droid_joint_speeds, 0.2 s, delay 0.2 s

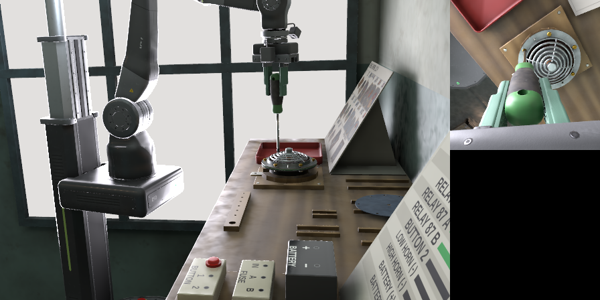R joints -7 21 80 0 79 -67, 520 -9 223, 1 1 -100, 96 -28 1, 31. Torso joints 424. Base. Camera 893 -1253 378, -38 90 -23, 93 38 -4

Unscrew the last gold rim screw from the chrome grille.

[-0.02, 0.02, -0.02, -0.04, -0.01, -2.03, 0.81, 0.000, 0.000, 0.000, 0.00]
